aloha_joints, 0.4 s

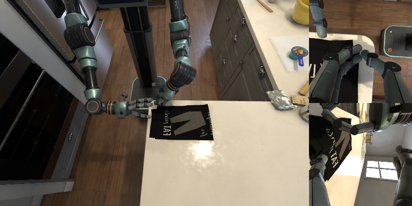R joints 52 -14 15 77 -75 -112, 600 150 1027, -3 99 -16, -4 16 99, 126, tips 0 -75 145, 12 74 147, -12 74 147. L joints 19 9 92 39 -106 10, 519 184 966, 4 -47 -88, -100 -2 -3, 0, tips 0 9 146, 12 -5 147, -12 -4 147. Torso joints 829. Camera 859 242 1586, -47 -11 -88, -6 99 -9
[0.333, 0.165, 1.602, 0.677, -1.849, 0.178, 0.00, 0.000, 0.009, 0.146, 0.012, -0.005, 0.147, -0.012, -0.004, 0.147, 0.910, -0.249, 0.258, 1.339, -1.304, -1.960, 1.00, 0.000, -0.075, 0.145, 0.012, 0.074, 0.147, -0.012, 0.074, 0.147, 0.829]

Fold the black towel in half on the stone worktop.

[0.332, 0.164, 1.600, 0.676, -1.846, 0.176, 0.00, 0.000, 0.001, 0.143, 0.012, 0.002, 0.145, -0.012, 0.002, 0.145, 0.826, -0.263, 0.368, 1.337, -1.287, -1.938, 1.00, 0.000, -0.076, 0.145, 0.012, 0.074, 0.147, -0.012, 0.074, 0.147, 0.830]
